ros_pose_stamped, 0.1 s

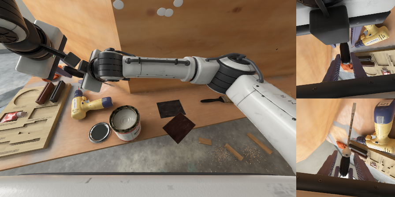R 487 274 1095, 50 72 -49, -83 23 -51, 52. L 470 306 1133, 56 32 -77, -83 22 -51, 32. Base. Head 0 51. Camera 146 0 1364, 62 0 -78, 0 -100 0
right_pose: {position: {x: 0.4872, y: 0.2741, z: 1.0949}, orientation: {x: -0.616, y: 0.605, z: 0.084, w: 0.498}}
right_gripper: {position: 0.0518}
left_pose: {position: {x: 0.4703, y: 0.3063, z: 1.1330}, orientation: {x: -0.619, y: 0.707, z: -0.066, w: 0.334}}
left_gripper: {position: 0.0318}
base: {forward: 0.0000, left: 0.0000, turn_left: 0.000}
head: {pan: 0.000, tilt: 0.898}

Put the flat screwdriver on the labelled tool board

right_pose: {position: {x: 0.4832, y: 0.2681, z: 1.0989}, orientation: {x: -0.616, y: 0.605, z: 0.084, w: 0.498}}
left_pose: {position: {x: 0.4703, y: 0.3063, z: 1.1334}, orientation: {x: -0.619, y: 0.707, z: -0.067, w: 0.335}}
left_gripper: {position: 0.0002}
base: {forward: -0.0001, left: 0.0000, turn_left: 0.000}
